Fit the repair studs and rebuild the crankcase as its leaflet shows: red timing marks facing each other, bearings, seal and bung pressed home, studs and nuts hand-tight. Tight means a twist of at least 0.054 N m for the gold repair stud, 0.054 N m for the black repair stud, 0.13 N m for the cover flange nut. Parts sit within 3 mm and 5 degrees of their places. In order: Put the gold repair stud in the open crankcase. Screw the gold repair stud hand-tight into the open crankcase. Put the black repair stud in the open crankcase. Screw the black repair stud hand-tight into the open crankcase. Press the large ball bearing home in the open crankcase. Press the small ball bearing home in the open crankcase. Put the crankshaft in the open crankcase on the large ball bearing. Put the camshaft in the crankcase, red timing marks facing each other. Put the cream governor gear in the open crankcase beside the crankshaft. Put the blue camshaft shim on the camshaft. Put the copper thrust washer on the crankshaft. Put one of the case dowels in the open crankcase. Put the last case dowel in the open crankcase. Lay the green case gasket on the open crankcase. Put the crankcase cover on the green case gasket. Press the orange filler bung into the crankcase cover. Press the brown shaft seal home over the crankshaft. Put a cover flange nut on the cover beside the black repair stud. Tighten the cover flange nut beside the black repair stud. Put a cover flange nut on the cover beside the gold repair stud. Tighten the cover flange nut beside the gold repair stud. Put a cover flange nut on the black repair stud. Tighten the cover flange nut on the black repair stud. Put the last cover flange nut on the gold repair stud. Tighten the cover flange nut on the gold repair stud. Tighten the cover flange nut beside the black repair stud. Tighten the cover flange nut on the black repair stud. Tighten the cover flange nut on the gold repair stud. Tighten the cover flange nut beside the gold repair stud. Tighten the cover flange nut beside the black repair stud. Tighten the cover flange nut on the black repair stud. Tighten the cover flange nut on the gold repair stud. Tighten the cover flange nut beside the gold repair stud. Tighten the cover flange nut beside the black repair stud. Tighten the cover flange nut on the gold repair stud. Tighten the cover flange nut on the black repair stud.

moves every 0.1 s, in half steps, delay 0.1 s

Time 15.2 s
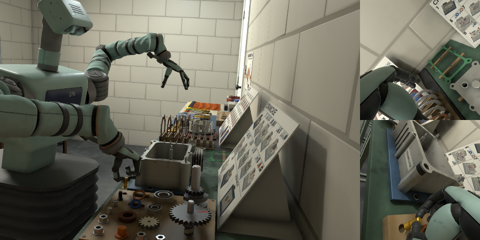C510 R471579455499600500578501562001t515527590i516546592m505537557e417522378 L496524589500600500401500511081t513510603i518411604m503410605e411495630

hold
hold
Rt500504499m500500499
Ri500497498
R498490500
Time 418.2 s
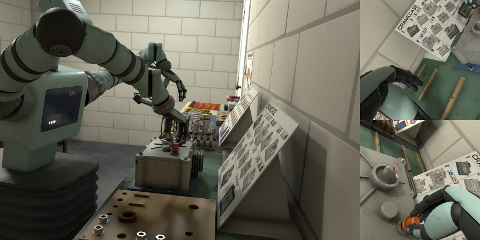C510 R501557482500600501583500556011t513528605i520550605m506552606e443487411 L495534573500600500410500544066t513500605i520421606m505422605e429515637

R498510496
R498512496
R498512496
R498514496
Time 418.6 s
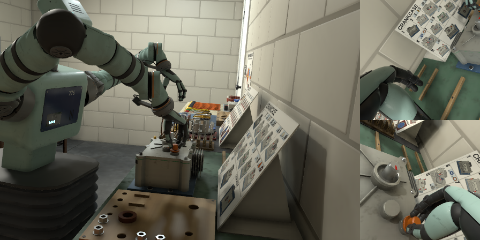C510 R501559482500600501583500556010t514528605i520550605m505552605e444487411 L495534573500600500410501544066t513500605i520421606m505422605e429515637

R498512496
hold
Rt500508497
Ri499496499m500496499
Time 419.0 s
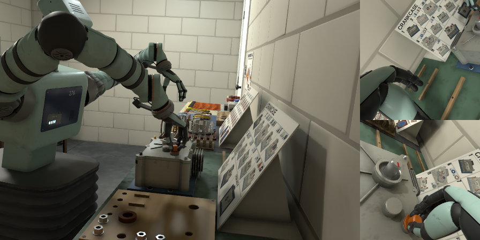C510 R501560482500600501583500556005t514531604i520548605m505550605e444488411 L495534573500600500410500544066t513500605i520421606m505422605e429515637

hold
Rt500503499i499498499m500498499
Rt500498501i500501500m500502500
Rt499495501i500504500m500505500
Rt499494500i500505500m500505500
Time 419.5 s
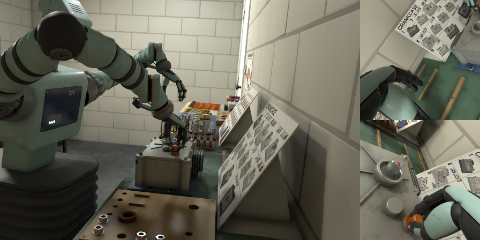C510 R501561482500600501583500556005t514532603i520549605m505549604e444488411 L495534573500600500410500544066t513500605i520421606m505422605e429515637

Rt499494500i500505500m500505500
Rt499492501i500506501m500506501
Rt499488501i500513501m501512501
Rt500485501i501521501m501519501
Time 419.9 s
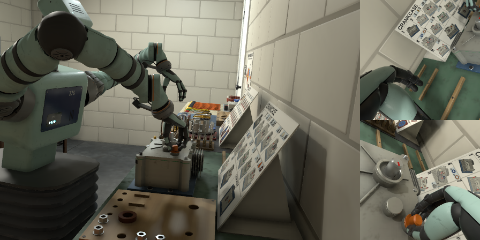C510 R501561482500600500583500556015t513526604i520552604m505555604e444488411 L495534573500600500410500544066t513500605i520421606m505422605e429515637

Rt500485500i500526499m501523499
R498498500t500489500i500512500m500510500
Ri499502500m500501500
Ri500496501
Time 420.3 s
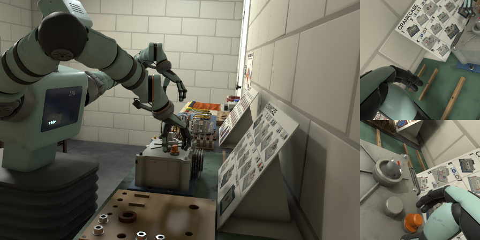C510 R501561482500600500583500556054t513510605i520576605m506576605e444488411 L495534573500600500410500544066t513500605i520421606m505422605e429515637

R498490498i500497500m500497500
R498476498
R493466482
R481460457500494500500
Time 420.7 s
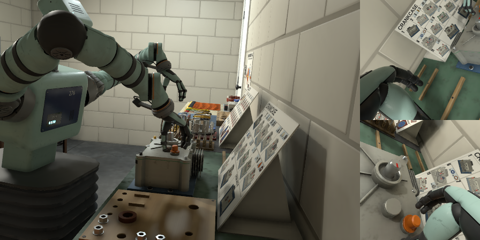C510 R501559482500600501583500556053t513507605i520572605m506572605e444487411 L495534573500600500410500544066t513500605i520421606m505422605e429515637

R471466430500488500500
R464484406500486500500e437512424
R459498397500484500500
R459500397498484502500
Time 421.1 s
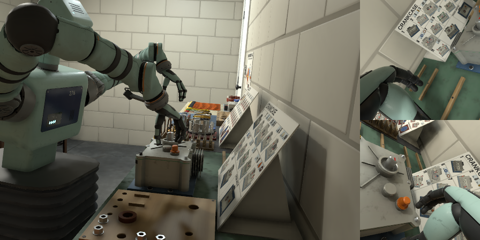C510 R496553468500600500579499561052t513507605i520572605m506572605e432487398 L495534573500600500410500544066t513500605i520421606m505422605e429515637

R461500396498484502500
R461498398500482502500
R461496396500482502500
R463496396498484502500
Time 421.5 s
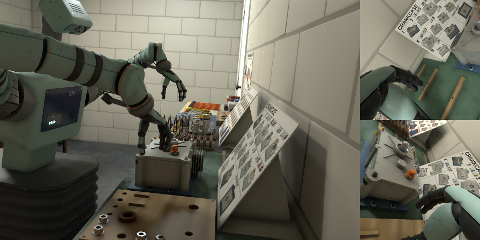C510 R487553445500600500570500571052t513507605i520572605m506572605e415495383 L495534573500600500410500544066t513500605i520421606m505422605e429515637

R465508404498486502500
R466528418500486502500
R474548440500490502500e473516490
R484560467498496500500
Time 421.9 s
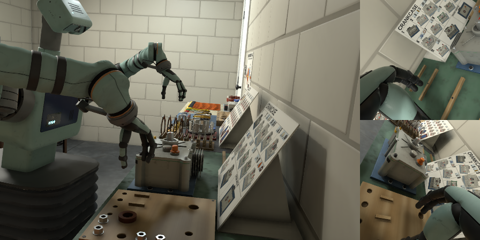C510 R479556425500600500562500579052t513507605i520572605m506572605e400501377 L495534573500600500410501544066t513500605i520421606m505422605e429515637

R491560485498498500500
R496558494
R498548498
R498532500
